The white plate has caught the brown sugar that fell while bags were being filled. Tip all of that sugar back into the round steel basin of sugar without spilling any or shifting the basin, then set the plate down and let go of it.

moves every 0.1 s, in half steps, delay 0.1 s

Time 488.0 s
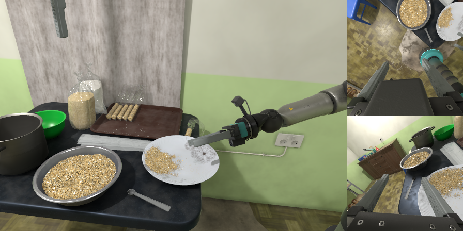C528 R519587376404523483501561579080e640551396 L453512324500600500578500563080e495466272

R568532515441550499500e553508471
R571530515445548500500e549502472
R572526514452546501500
R570526511459542500500e539498476
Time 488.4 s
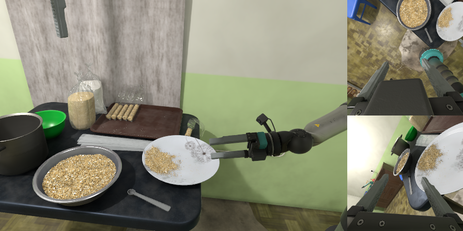C528 R532593378403522508524587543080e652553390 L453512324500600500578500563080e495466272

R567524511465538499500
R561520509469534501500
R554516507475530501500e522494488
R544512503480524500500
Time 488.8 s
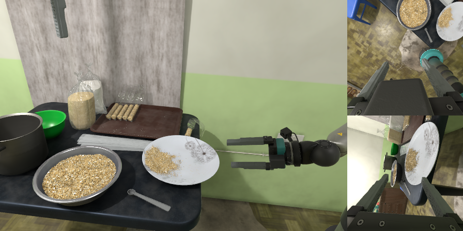C528 R549599381410529532532595502080e660552385 L453512324500600500578500563080e495466272

R533510504486518500500
R523508502489512500500
R513504501494506500500
hold
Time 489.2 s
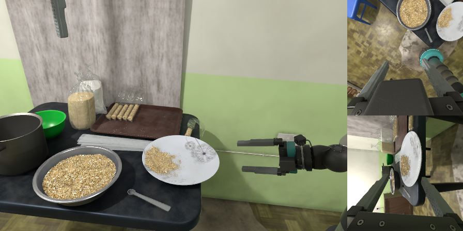C528 R557601382415534541531594486080e663551383 L453512324500600500578500563080e495466272

hold
R499500501500500500492
R497504503
R494510503500500500487
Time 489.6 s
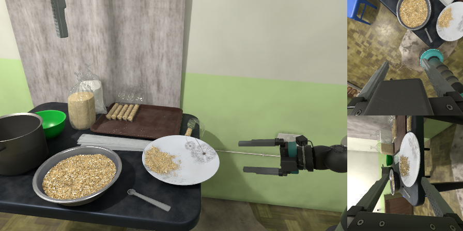C528 R558601382415534541531594485078e663551383 L453512324500600500578500563080e495466272

R490520504
R486528509501500501494
R483536512
R482540510500500500493
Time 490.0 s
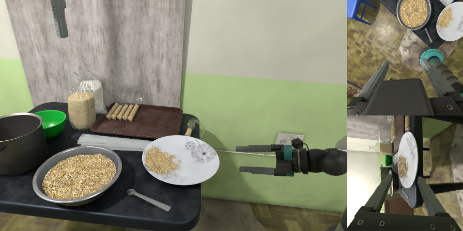C528 R556606383415534541530594485059e661554382 L453512324500600500578500563080e495466272

R479542510500500500500
R479542510500500500494
R483536509
R486530509500500500493e477514501
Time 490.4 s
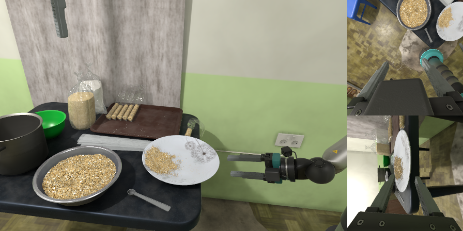C528 R551615386415533541530594485046e656559380 L453512324500600500578500563080e495466272

R489522506
R493514504
R496506502500500500500
R499502501
